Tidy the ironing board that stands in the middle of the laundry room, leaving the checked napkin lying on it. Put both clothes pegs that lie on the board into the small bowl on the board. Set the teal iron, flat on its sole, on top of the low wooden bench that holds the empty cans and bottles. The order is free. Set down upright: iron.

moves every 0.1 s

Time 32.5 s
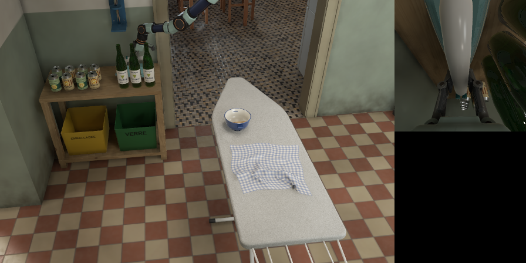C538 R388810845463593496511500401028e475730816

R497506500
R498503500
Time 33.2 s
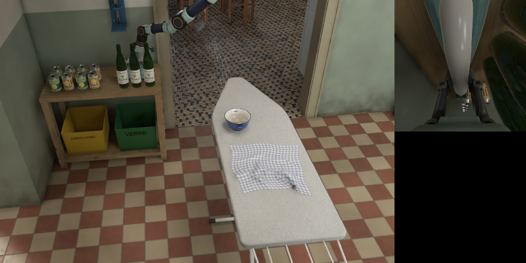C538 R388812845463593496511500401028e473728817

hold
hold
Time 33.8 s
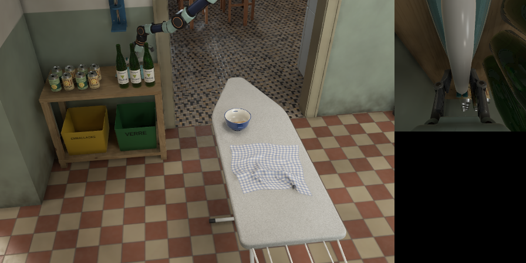C538 R387812846463593496511500401045e472728817

hold
hold
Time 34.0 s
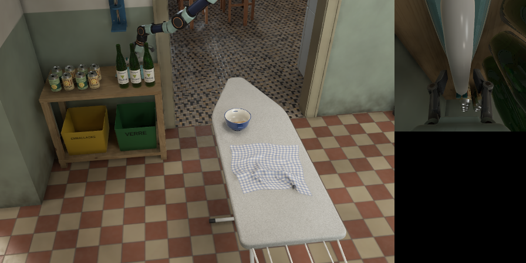C538 R388812845463593496511500401056e473728817

hold
hold
R499494500
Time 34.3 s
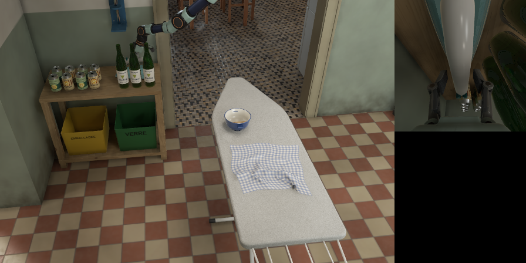C538 R388812845463593496511500401056e473728817

R499485501500500501500
R501471502
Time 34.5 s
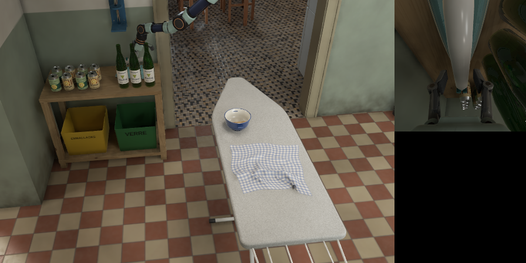C538 R388808846462593496511500401056e474730816

R506460502
R510453502
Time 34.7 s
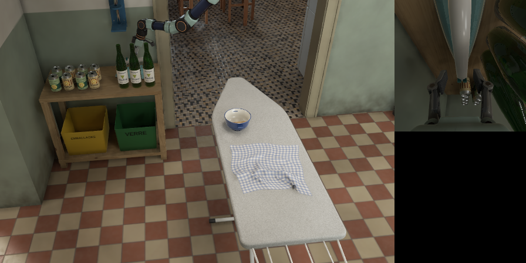C538 R388801846462592496511501401056e478734815

R515453502499500500500
R517459502
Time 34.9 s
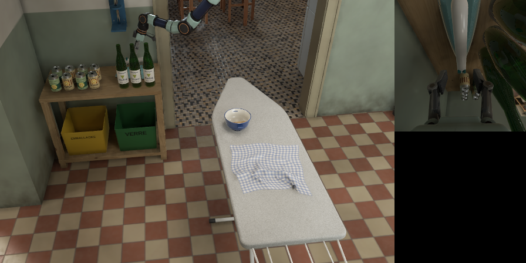C538 R392789846462592496510500401056e482737814

R517466502
R514475500
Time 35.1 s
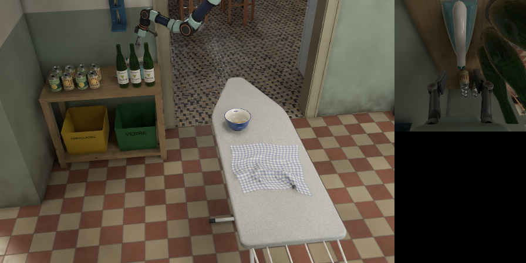C538 R396783847462592496510500401056e484739813

R511482500
R506491499
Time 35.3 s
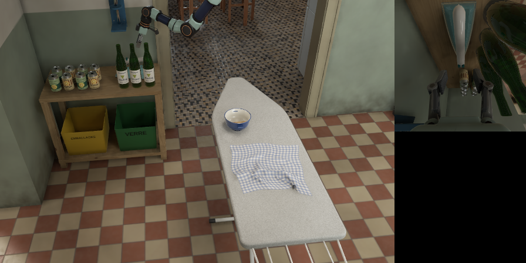C538 R398780846462592496510500401056e486740813

hold
hold
hold
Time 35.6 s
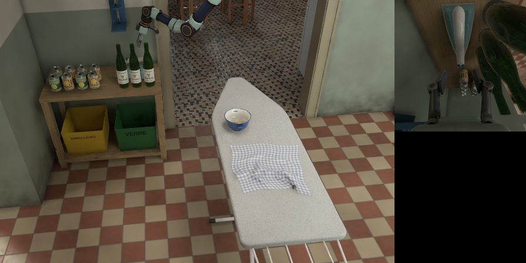C538 R398779846462592496511500401056e486740813

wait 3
R501500500
hold
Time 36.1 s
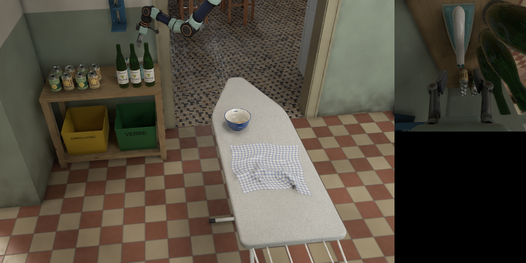C538 R398779846462592496511500401056e486740813

hold
hold
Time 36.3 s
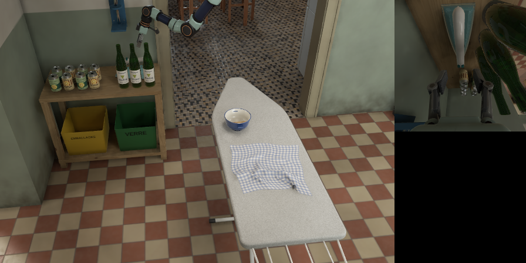C538 R398779846462592496511500401056e486740813

hold
hold
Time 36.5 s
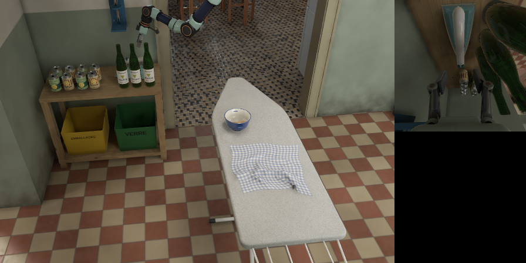C538 R398779846462592496511500401056e486740813

hold
hold
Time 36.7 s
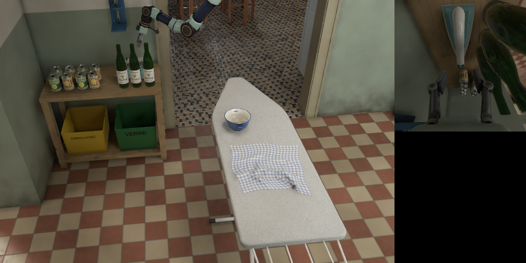C538 R398779846462592496511500401056e486740813

hold
hold
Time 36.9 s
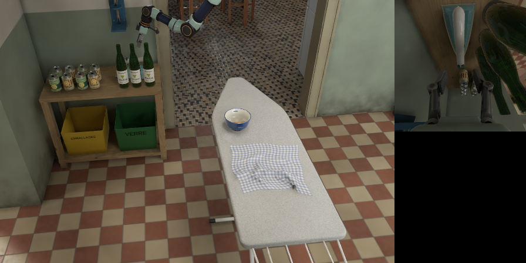C538 R398779846462592496511500401056e486740813

done
